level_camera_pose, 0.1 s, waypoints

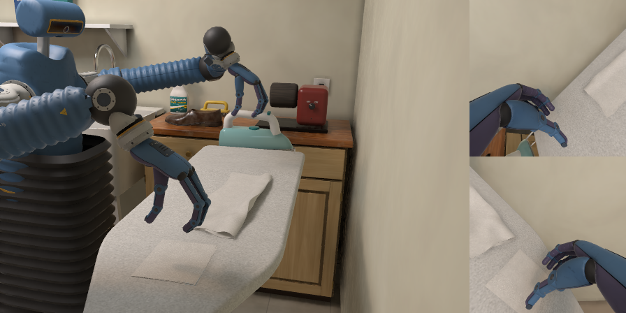R -113 329 698, -2 100 0, 97 2 -23, 65, tips 15 1 143, 23 82 142, 6 81 142, -11 82 138. L 33 243 1301, -2 100 0, -97 -2 24, 50, tips 15 -9 144, 23 -74 142, 6 -74 142, -11 -74 137. Camera 1294, 0 29 96, 100 -2 0
R472582425498600500597502477065t500500500i500500500m500500500r500500500 L508561575498600500403498524050t500500500i500500500m500500500r500500500

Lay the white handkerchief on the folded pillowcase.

R472589425499600500597501477065 L508561575499600500403499524050t500501500r500501500
